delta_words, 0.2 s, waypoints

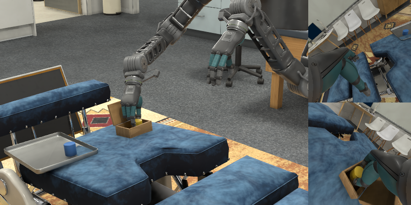R -81 712 1704, 8 99 -10, -29 -7 -96, 21, tips 15 22 124, 15 72 125, 6 43 72, -10 40 64. L 194 462 1462, 0 100 0, 62 0 78, 96, tips 15 12 123, 21 -106 124, 4 -106 125, -13 -107 122. Base. Camera 1270, -1 35 94, 100 2 0

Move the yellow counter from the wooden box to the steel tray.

R left 2 up 15 away 1 close 15t501508499i501494499m500500497r500500497 L right 0 B500500500
